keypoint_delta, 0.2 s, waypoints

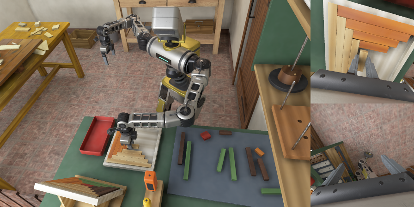R -393 874 1299, 0 100 0, 27 0 96, 110. L -214 993 652, 0 100 1, 19 -1 98, 21. Base. Camera 1049, -6 72 69, 100 8 0

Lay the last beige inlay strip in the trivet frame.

R500500500 L501508499498500492501500510
